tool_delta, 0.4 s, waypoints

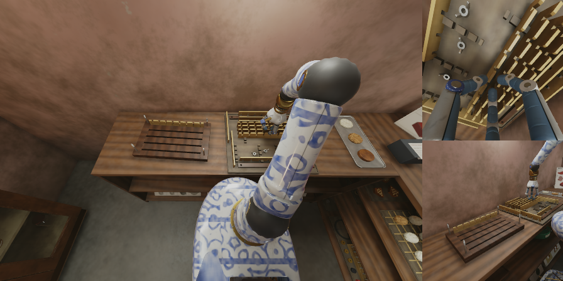R 314 641 483, 0 100 0, 0 0 100, 20, tips 0 -19 147, 16 9 146, -16 9 146. Base. Head 0 57. Camera 728, 0 84 54, 100 0 0

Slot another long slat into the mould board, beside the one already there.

R500500529t500500500i500500500m500500500 B500500500 E500500
